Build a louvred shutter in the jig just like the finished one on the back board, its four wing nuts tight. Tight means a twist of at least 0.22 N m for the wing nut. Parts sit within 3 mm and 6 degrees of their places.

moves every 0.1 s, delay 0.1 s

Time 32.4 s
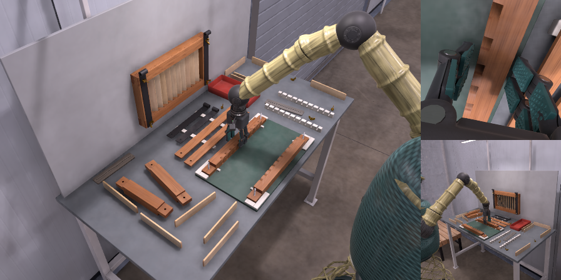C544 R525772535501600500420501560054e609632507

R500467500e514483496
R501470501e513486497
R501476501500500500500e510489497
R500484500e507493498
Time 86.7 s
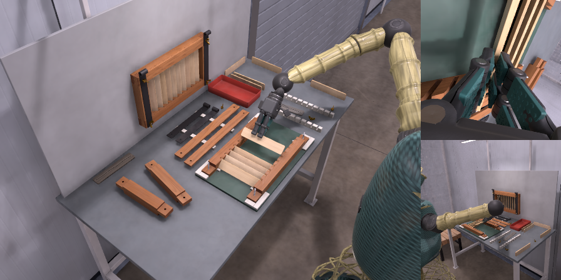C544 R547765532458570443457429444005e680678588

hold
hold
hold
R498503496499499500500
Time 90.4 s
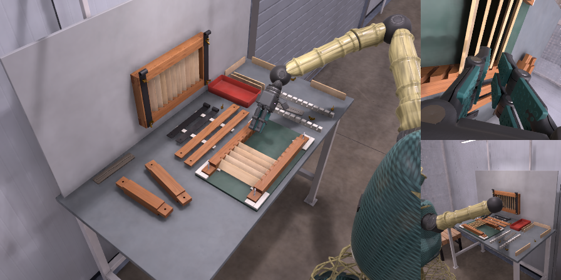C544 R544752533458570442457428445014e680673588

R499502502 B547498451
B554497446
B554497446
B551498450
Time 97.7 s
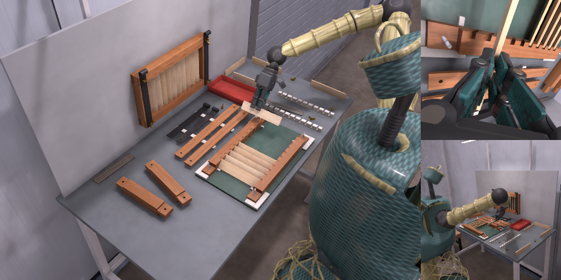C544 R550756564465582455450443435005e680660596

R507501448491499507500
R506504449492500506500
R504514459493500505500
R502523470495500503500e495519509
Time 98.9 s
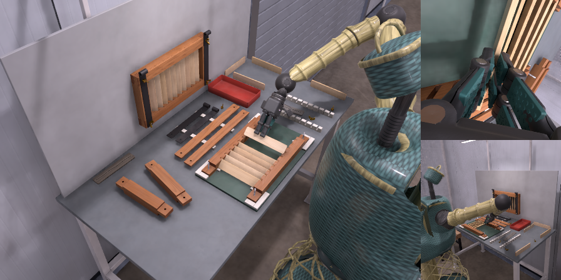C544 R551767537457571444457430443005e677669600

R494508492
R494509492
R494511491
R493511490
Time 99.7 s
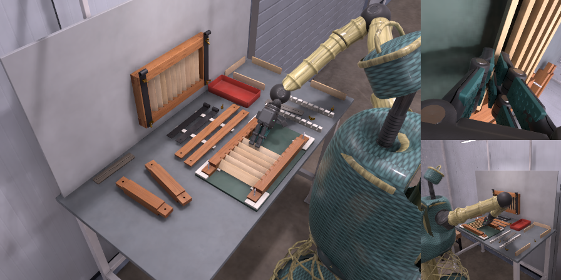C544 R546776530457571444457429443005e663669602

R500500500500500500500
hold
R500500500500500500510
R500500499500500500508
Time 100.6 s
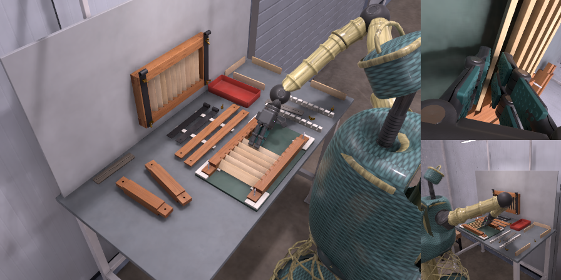C544 R546776530457571444458429443014e663669602

R509482512500500500506
R508469510
R504461509e526489491
R500465520503500498500e521488491
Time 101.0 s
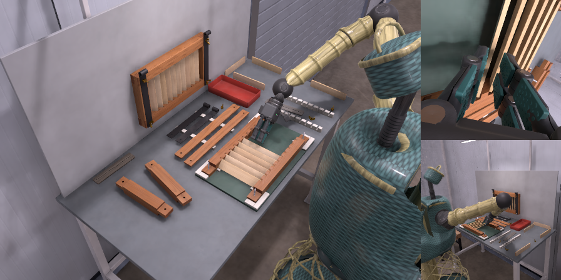C544 R549766534457571444458429444020e675666599

R498475535505499496500
R497488546506499494500
R496498551507500494500
R495501551508500494500
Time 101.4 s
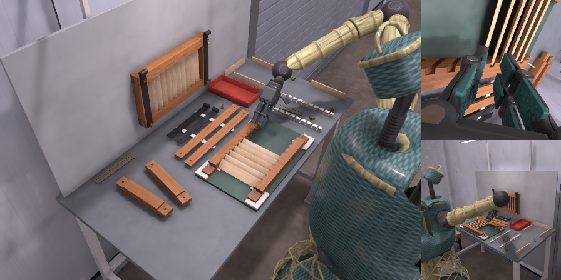C544 R548757551462577449454436438020e678661597

R496501551508500494500
R496502552508500494500e488492498
R496502552508500494500e486493499
R496502552509500494500e484491499
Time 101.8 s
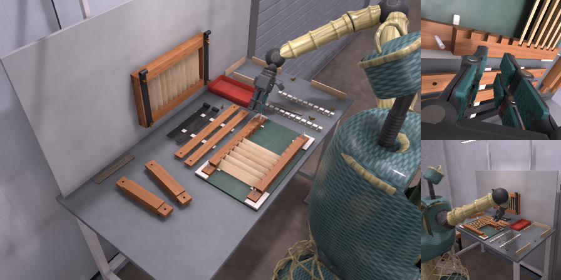C544 R547757573469585458449447432020e674658596

R496502552509500494500e482491499
R496502552508500494500e480492499
R496502553508500494500e478493499
R496502552509500494500e477494499
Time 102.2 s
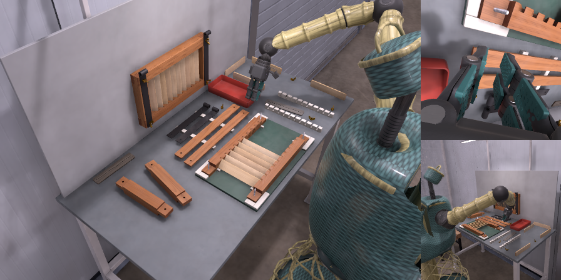C544 R545758597476592468445460426020e666655596

R496501552509500494500e476495499
R496501551509500494500e474496500
R497502551508500494500e473498500
R497502552508500494500e472500500
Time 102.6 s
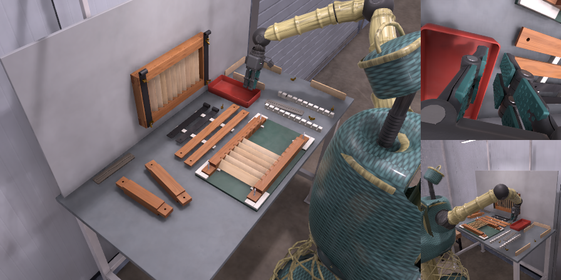C544 R544759620484596479443474422020e656654596

R496502553509500494500e471502501
R496501552509500494500e470503501
R496501550509500494500e470505501
R496501548508500494500
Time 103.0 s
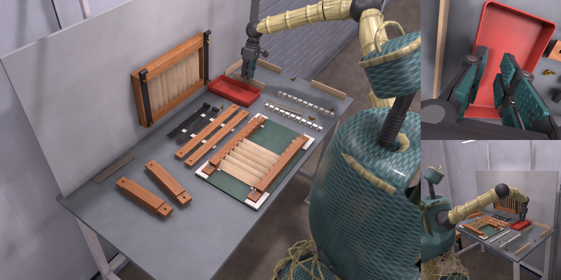C544 R542759643493599490441488420020e644657597

R496502544507500495500
R497503534506500496500
R498503523505500497500
R498501511
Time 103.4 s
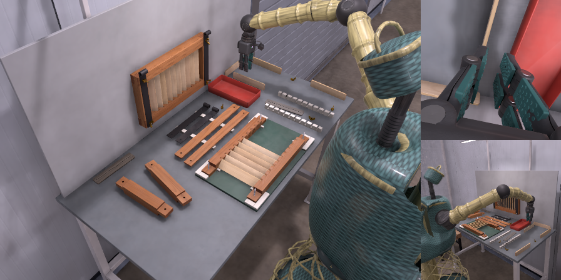C544 R541761660500600498441498419020e634660597

hold
R500500499
hold
R500502499
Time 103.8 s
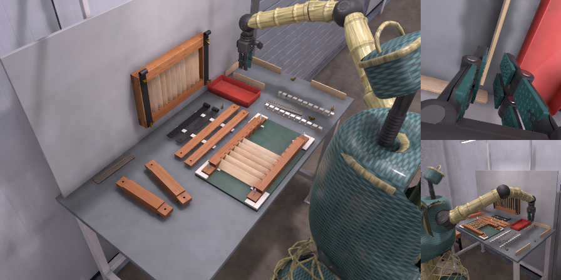C544 R541761662500600500441500419020e633660597

R500510499
R500520499501500500500
R500527500e497512505
R499528500e498514505
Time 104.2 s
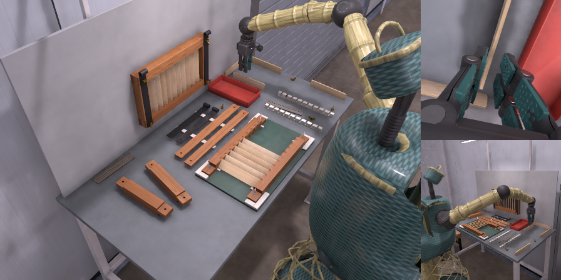C544 R541767661500600500441501419020e632663598

R500524499
R500518499
R500508499
R500502499
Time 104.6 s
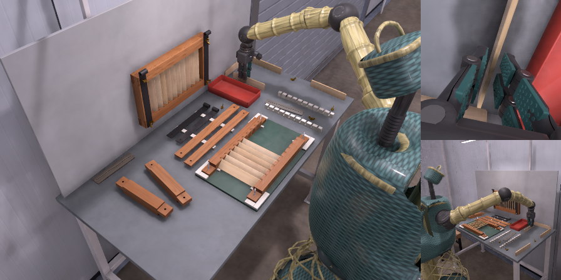C544 R541777662500600500441501419020e630667599

hold
R500499499500500500480
hold
hold
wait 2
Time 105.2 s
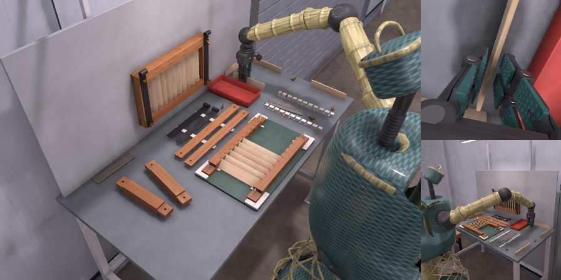C544 R541777661500600500441501419020e630667599

hold
hold
hold
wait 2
R500487500
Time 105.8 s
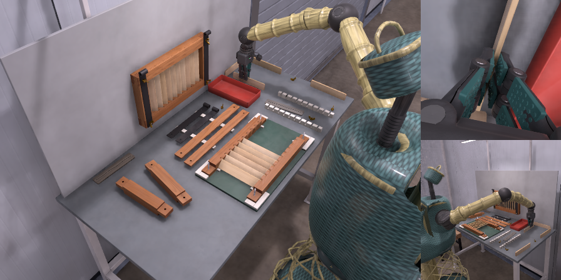C544 R541777661500600500441501419005e630667599

R500473499
R500459496e509482494
R500453491499500500500e513480493
R503461477496500502500
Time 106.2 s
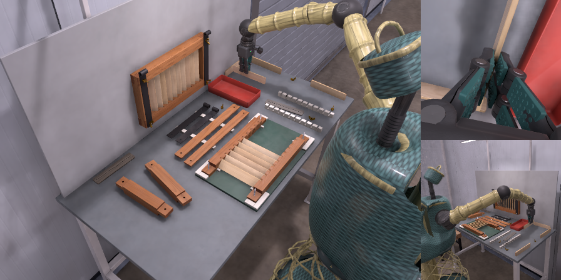C544 R541761660500600500441500419005e635660597

R505474461493500505500
R507487450492500506500
R508496445491500506500e537494499
R507501444490500506500e537500501
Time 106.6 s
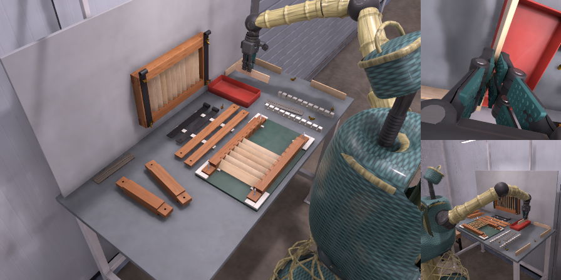C544 R544754640491599490441487420005e649653595

R508502445490500506500e535502501
R508502445490500507500
R507501444490500507500
R507501443490500506500
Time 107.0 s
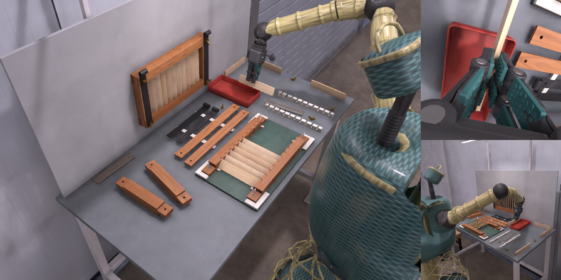C544 R548755616482596477443471423005e664653595

R507501444490500506500e531510501
R508501444490500507500e532514502
R508501445490500507500e529515502
R508501445490500507500e527516502
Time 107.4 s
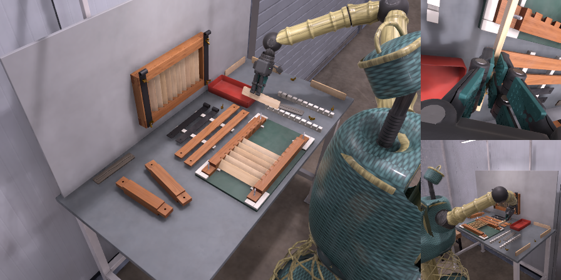C544 R551755591472589464447455428005e677658595

R507502444491499507500e525516502
R508502444491500506500e523517502
R508501445490500506500e521517502
R508501445490500507500e519519502
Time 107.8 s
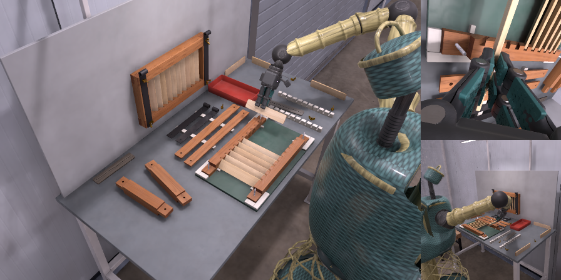C544 R555756567464581453452441435005e687664596

R507503446491500507500e516518502
R506512454492500506500e508518504
R503522464494500504500e498518507
R498524477496500502500
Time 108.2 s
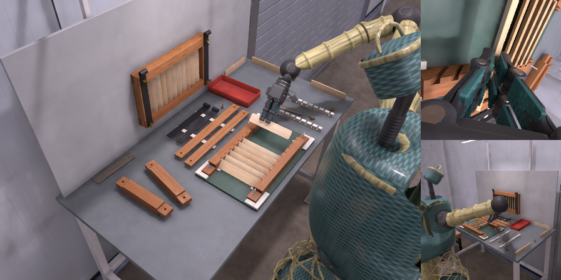C544 R558761547458572445457431442005e690670597

R495520486
R496511493
hold
hold
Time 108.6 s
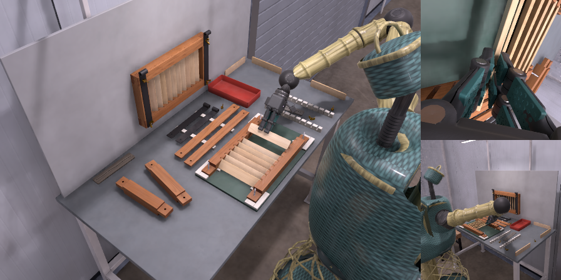C544 R556766543457571444457429443005e686672599

hold
hold
hold
R498503498
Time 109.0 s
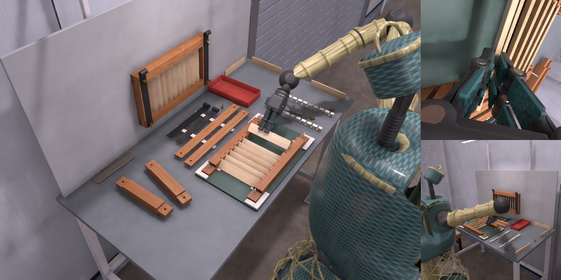C544 R556766543457571444457429443005e686672599

R496506496
R496507495
R496506494500500501500
R495507493
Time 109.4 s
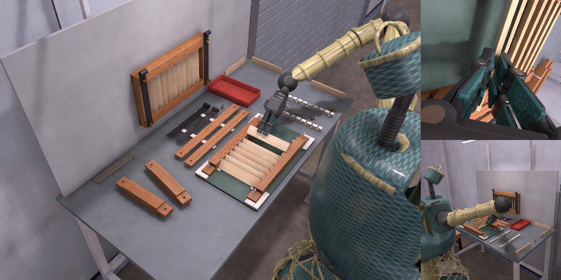C544 R555769541457570443458429444005e683672600

R494508492
R493509492
R494510492
R495510492
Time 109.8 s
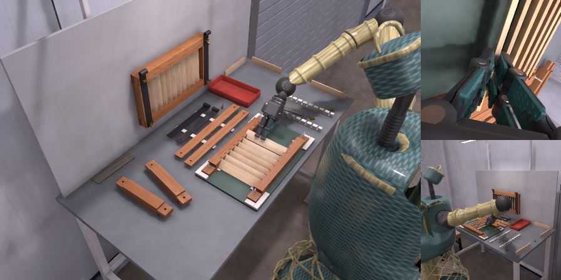C544 R552773538457570443458429443005e676672601

R495508492
R497505495
hold
hold
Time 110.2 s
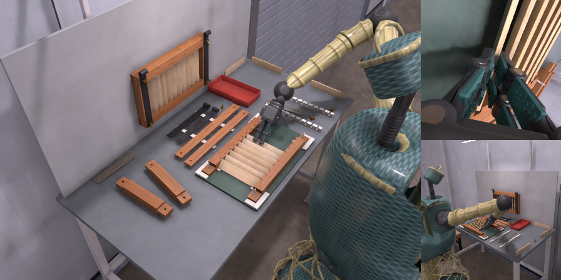C544 R551776536457570443458429444005e673672602

R500500499500500500510
R499500499500500500508
hold
R500500500
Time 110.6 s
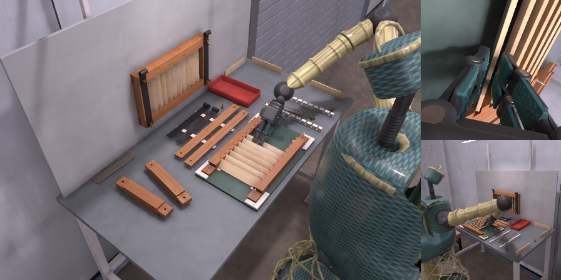C544 R551776536457570443458429444014e672672602

hold
hold
hold
R505491506
R509481512501500500506
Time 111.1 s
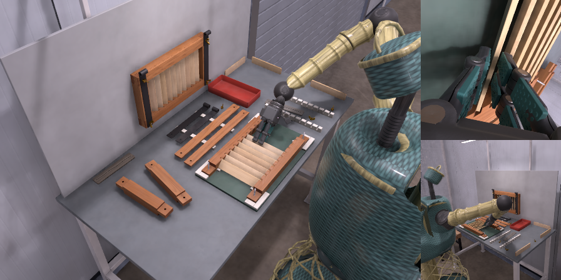C544 R552775537457570443458429444014e675672602

R509467510e526493491
R507459508501499499500e527490490
R515465518502500497500
R526477529505500495500
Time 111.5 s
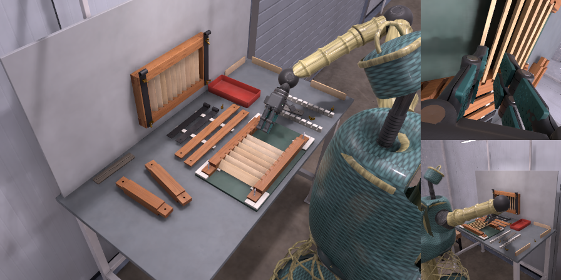C544 R557760544458572445457431442020e689668597

R533489536506500494500
R534498539507500494500e537506488
R534502540507500493500e535510489
R536502540507500493500
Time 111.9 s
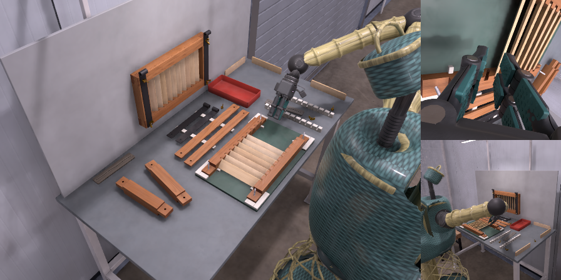C544 R572757561464580453451440436020e706671591

R536502540508501493500
R536502541508501493500e528510488
R536502540508500493500e526513489
R535502539508500493500e525516490
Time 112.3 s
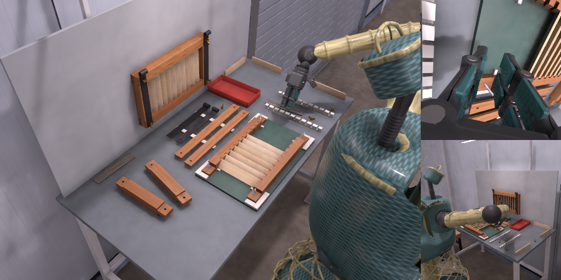C544 R588758579470588462446452431020e720677586

R528501531506500494500e523536496
R520501524505500495500e519558502
R518502521504501495500e514560502
R519502521504501496500e510551498
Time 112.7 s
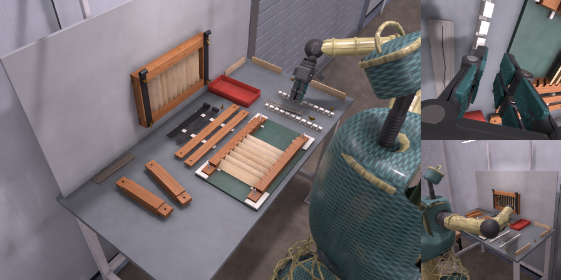C544 R598758591476592469442461428020e730701585

R525501527505500495500
R532501535507500494500e509550494
R536502539508501493500e508535492
R539502543508501492500e510520491
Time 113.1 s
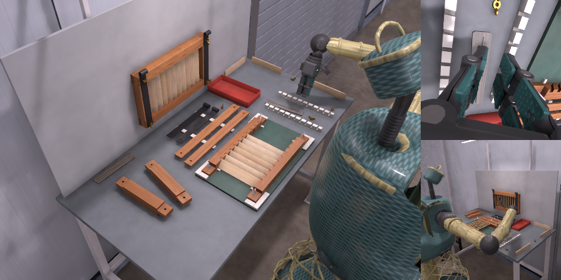C544 R611759605482596477439471426020e734722582

R538501541508501493500e509506492
R537501540508501493500e510500492
R540500544509501492500e509504492
R542500546509501492500
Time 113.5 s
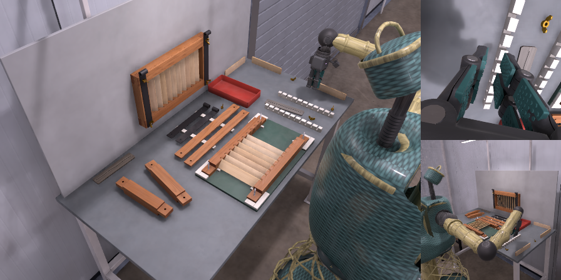C544 R626759623490599488437484424020e738726578

R537501541508501493500
R531502536508500494500
R524501528506500495500
R517500518504501496500
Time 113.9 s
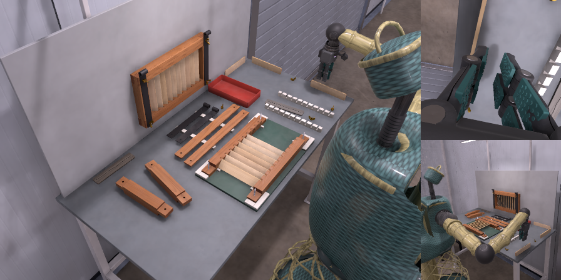C544 R640760639498600497435496424020e740729576

R509499510
R502499502502500498500
hold
hold
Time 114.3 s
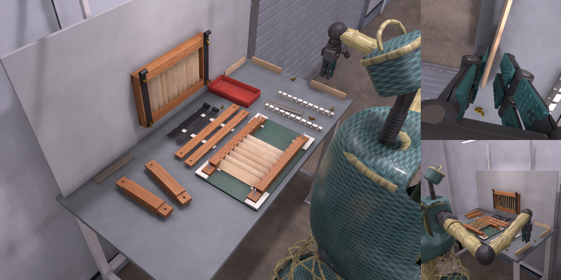C544 R643761642500600500435500424020e740729576

hold
hold
R497498497
R496498496
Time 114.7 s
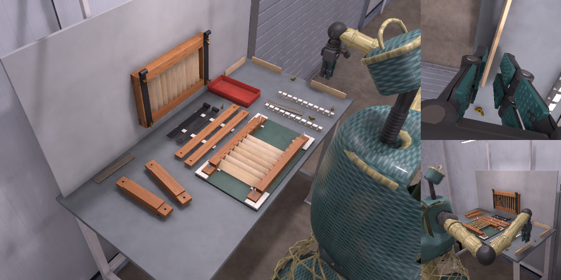C544 R643760642500600500435500424020e740728577

hold
hold
hold
hold
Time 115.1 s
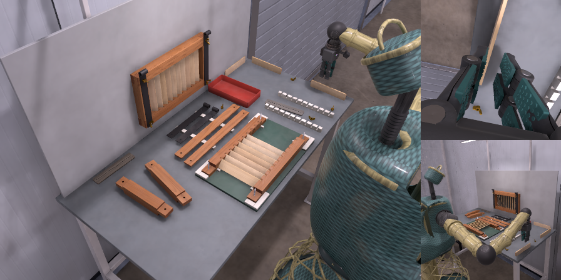C544 R642760641501600500435501424020e740728577

R500512500
R500523501
R501529502500500501500
R501529502
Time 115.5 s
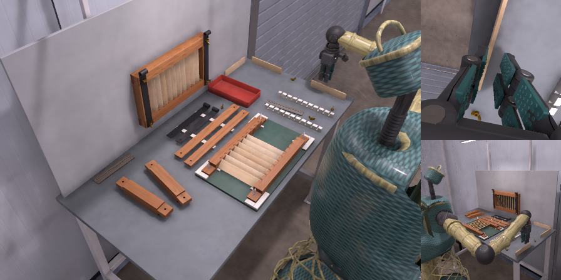C544 R642767641500600500435500424020e741730576

R501526501
R501520500
R501510500
hold
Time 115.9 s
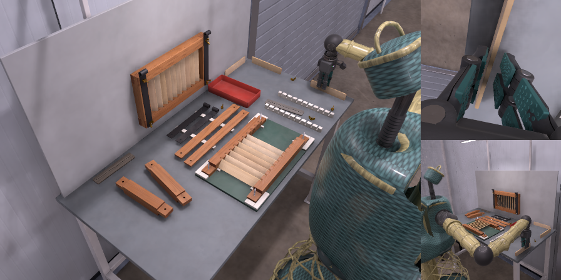C544 R642776641500600500435500424020e742731575

hold
R499499499501500500480
hold
hold
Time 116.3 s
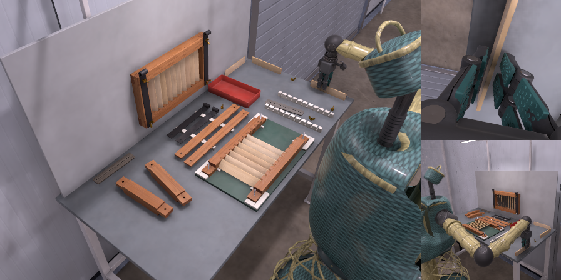C544 R642776642500600500435500424006e742732574

hold
hold
hold
hold
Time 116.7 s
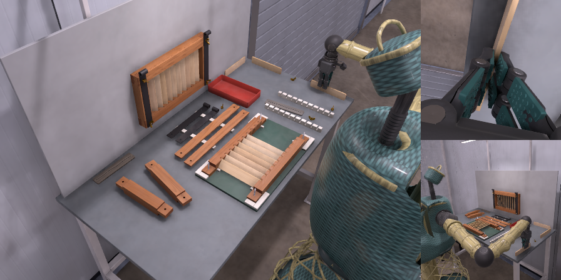C544 R642776642500600501435500424005e742731575

hold
R500500500
hold
hold
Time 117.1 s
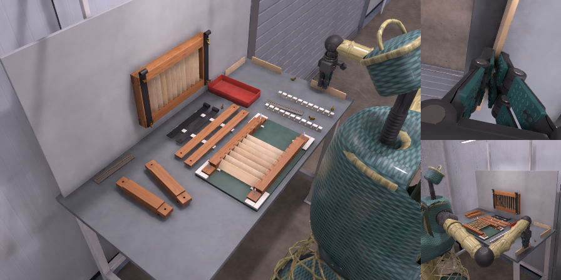C544 R642776642500600501435500424005e742731575

hold
R500489499e499504500
R500476499e497502502
R498464498
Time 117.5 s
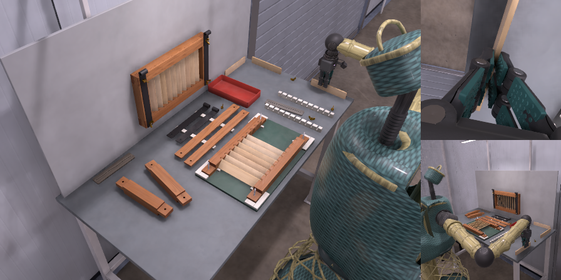C544 R643771642500600501435500424005e741732575

R495458495499499500500
R486463485496499502500
R475472474494499504500
R468485465493499505500
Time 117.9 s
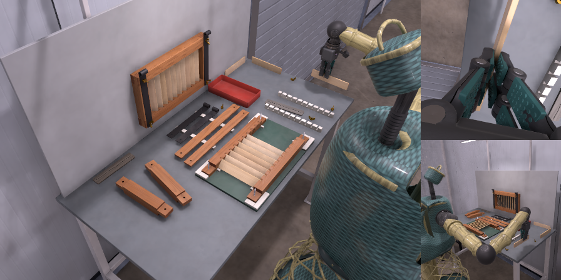C544 R637755636496600496436495423005e739726578

R465495461492499506500
R464501460492500506500
R464502460491500507500
R464502460491499507500
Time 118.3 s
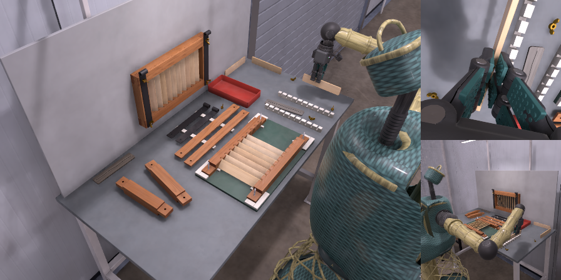C544 R622754618488598485437481424005e737721581

R464502461491499507500
R465502462492499507500
R466503461491499508500
R467502462491499508500
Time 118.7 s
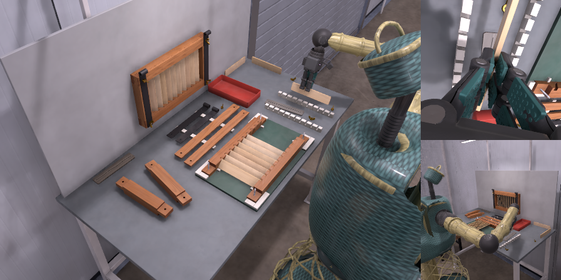C544 R606755600480594473441467426005e733714584

R466502462491500507500
R464501461492500507500
R464501460492500507500
R464501459492499507500
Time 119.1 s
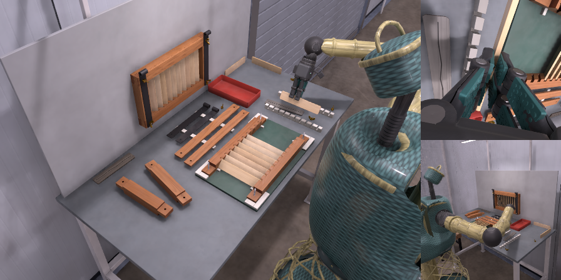C544 R591755584471588462445452431005e726704588

R464501460492499508500
R465501461492500508500
R466501461491500507500
R465502460491500507500
